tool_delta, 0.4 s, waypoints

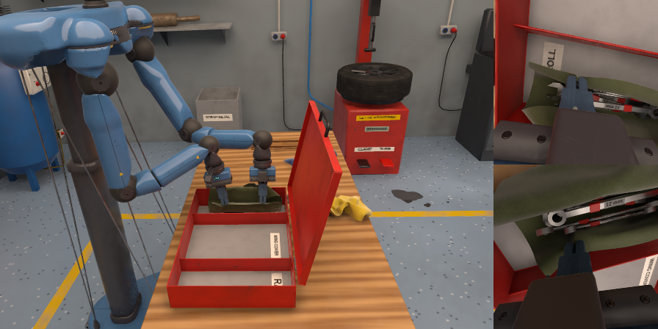R -114 763 1201, 19 98 -9, 98 -19 -1, 2. L 29 761 1201, -2 96 -27, -100 -1 3, 2. Base. Camera 834, -2 45 89, 100 4 0

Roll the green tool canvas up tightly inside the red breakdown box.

R524499507500496499498 L474499501501513500498 B500500500
